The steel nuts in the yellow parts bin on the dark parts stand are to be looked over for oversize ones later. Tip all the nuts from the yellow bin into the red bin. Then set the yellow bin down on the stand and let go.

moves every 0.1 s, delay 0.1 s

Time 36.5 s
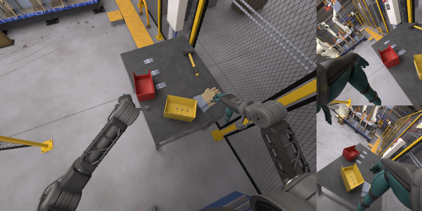C566 R574648310500600500462500592096t515488623i521606624m504606625r487607622e619626210 L465662320500600500538500407096t515512623i521394624m504394625r487393622e420629224

hold
B500504504
B500513513
B500526526
B501539539
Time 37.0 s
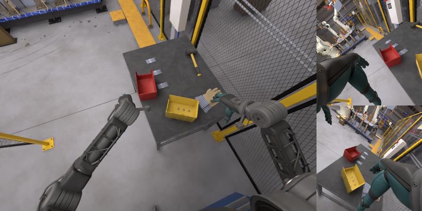C566 R574648311500600500462500592096t515488623i521606624m504606625r487607622e620626209 L465662320500600500538500407096t515512623i521394624m504394625r487393622e422629225

B502550549
B504558557
B507562562
B510564564
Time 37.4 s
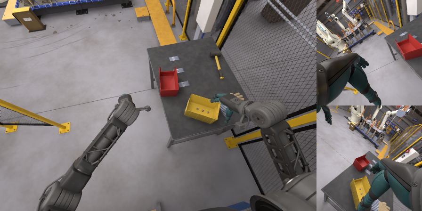C566 R574648310500600500462500592096t515488623i521606624m504606625r487607622e622626208 L465662320500600500538500408096t515512623i521394624m504394625r487393622e424629227

B512562562
B514557558
B515549551
B514539542
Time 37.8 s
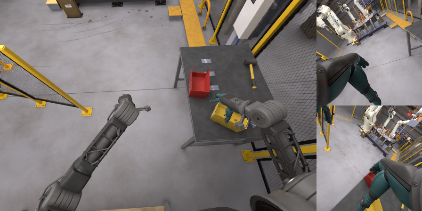C566 R574648310500600500462500592096t515488623i521606624m504606625r487607622e622626208 L465662320500600500538500407096t515512623i521394624m504394625r487393622e424629226

B511527530
B506515517
hold
hold
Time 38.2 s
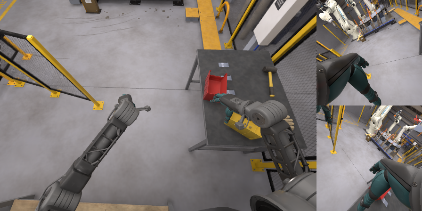C566 R574648311500600500462500592096t515488623i521606624m504606625r487607622e619626210 L465662320500600500538500407096t515512623i521394624m504394625r487393622e421629224

hold
hold
hold
hold
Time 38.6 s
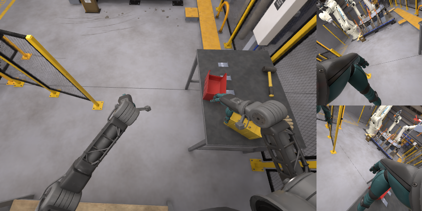C566 R574648310500600500462500592096t515488623i521606624m504606625r487607622e619626210 L465662320500600500538500407096t515512623i521394624m504394625r487393622e420629224

hold
R500502500 L500502500
R500505500e500505500 L500505500e500505500
R500510500e500511500 L500510500e500510500
R500513500e500515501 L500514500e500515500
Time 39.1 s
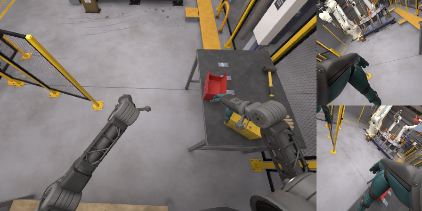C566 R574648310500600500462500592096t515488623i521606624m504606625r487607622e619626210 L465662320500600500538500407096t515512623i521394624m504394625r487393622e420629224

R500517500e500518501 L500517500e500518500
R500521500e500520500 L500521500e500521500
R500525500e500521499 L500524500e500522499
R500526500e499521498 L500526500e500522499
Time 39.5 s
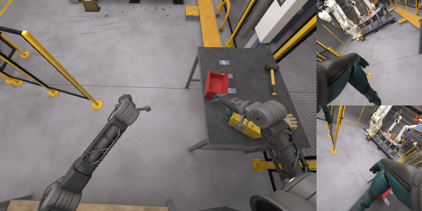C566 R574649311500600500462500592096t515488623i521606624m504606625r487607622e619625210 L465662320500600500538500407096t515512623i521394624m504394625r487393622e420628224

R500525500e499521498 L500525500e500522499
R500522500e500521499 L500522500e500522499
R500520500e500521500 L500520500e500521500
R500520500e500521500 L501520500e500521500
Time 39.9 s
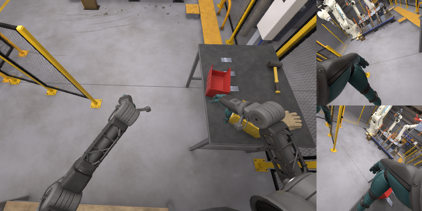C566 R574650311500600500462500592096t515488623i521606624m504606625r487607622e619625209 L465664320500600500538500408096t515512623i521394624m504394625r487393622e421628224

R500520500e500521500 L500520500e500521500
R500521500e500521500 L500521500e500521500
R500520500e500521500 L500520500e500521500
R500521500e500521500 L500521500e500521500
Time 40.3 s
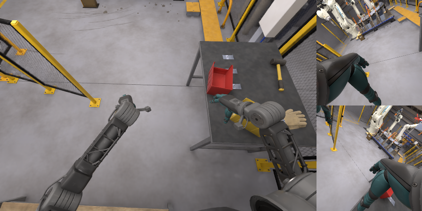C566 R574650311500600500462500592096t515488623i521606624m504606625r487607622e619625209 L465664320500600500538500407096t515512623i521394624m504394625r487393622e421629224

R500521500e500521500 L500521500e500521500
R500521500e500521500 L500521500e500521500
R500520500e500521500 L500520500e500521500
R500521500e500521500 L500521500e500521500
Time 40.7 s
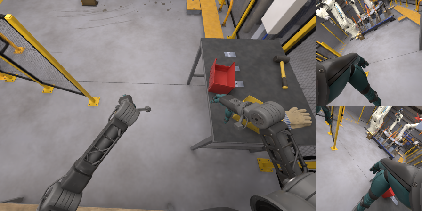C566 R574650310500600500462500592096t515488623i521606624m504606625r487607622e619625209 L465663320500600500538500408096t515512623i521394624m504394625r487393622e421629224

R500521500e500521500 L500521500e500521500
R500520500e500521500 L500521500e500521500
R500519500e500521501 L500519500e500520500
R500521500e500521500 L500521500e500521500
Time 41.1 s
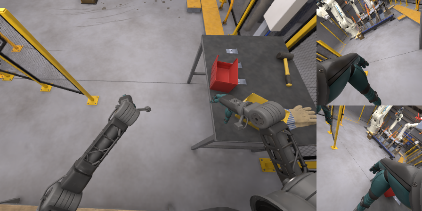C566 R574650311500600500462500592096t515488623i521606624m504606625r487607622e619625209 L465664320500600500538500407096t515512623i521394624m504394625r487393622e421629224

R500522500e500521500 L500522500e500521500
R500521500e500521500 L500521500e500521500
R500520500e500521500 L500520500e500521500
R500520500e501521500 L500520500e500521500
